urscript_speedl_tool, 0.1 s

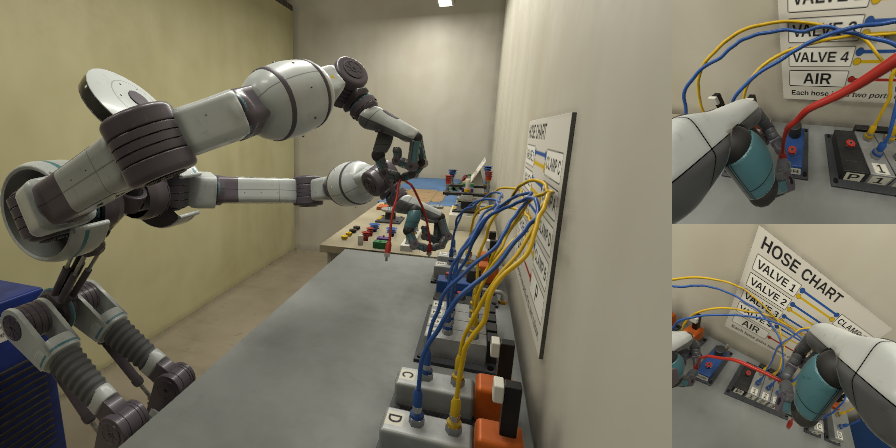R 147 111 928, 7 100 -4, 92 -8 -39, 0, tips 24 47 134, 28 66 136, 9 56 79. L 258 318 1074, 6 88 -46, -99 1 -10, 0, tips 25 -42 134, 27 -70 135, 9 -56 78. Base. Camera 433, 0 22 98, 100 -1 0

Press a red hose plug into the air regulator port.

speedl(in_tool([-0.010, 0.046, 0.034, 0.00, 0.00, 0.00]), a=5) # right
rq_move(254) # right
set_thumb([0.000, 0.000, 0.000]) # right
set_index([0.000, 0.000, 0.000]) # right
set_middle([0.000, 0.000, 0.000]) # right
speedl(in_tool([0.020, -0.057, 0.023, 0.00, 0.00, 0.00]), a=5) # left
rq_move(255) # left
set_thumb([0.000, 0.000, 0.000]) # left
set_index([0.000, 0.000, 0.000]) # left
set_middle([0.000, 0.000, 0.000]) # left
set_base([0.000, 0.000, 0.00])
